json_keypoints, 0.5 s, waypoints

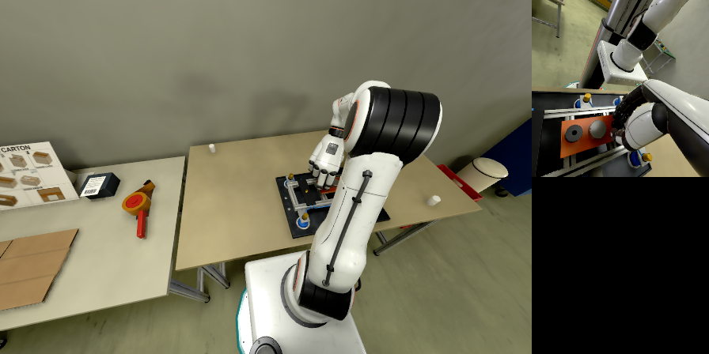R 415 -185 136, -1 -1 -100, -78 63 0, 21, tips 21 45 176, 34 86 178, 9 88 177, -14 58 82, -30 58 74. Base. Camera 16 141 726, 62 -12 -78, -19 -98 0
{"arm": {"points": [416.3, -183.9, 256.2, 430.7, -198.3, 136.2, 398.6, -172.5, 136.3], "thumb": [21.2, 44.7, 176.1], "index": [34.0, 86.4, 178.3], "middle": [9.3, 88.1, 177.4], "ring": [-13.7, 58.0, 82.1], "little": [-30.4, 57.9, 74.2]}, "base": [0.0, 0.0, 0.000]}

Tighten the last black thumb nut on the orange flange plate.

{"arm": {"points": [415.2, -185.1, 256.5, 433.7, -198.6, 136.5, 395.6, -173.1, 136.5], "thumb": [21.4, 41.7, 176.2], "index": [34.3, 88.5, 178.6], "middle": [9.1, 90.3, 177.5], "ring": [-13.7, 58.0, 83.1], "little": [-29.7, 57.6, 74.7]}, "base": [0.1, 0.6, 0.000]}
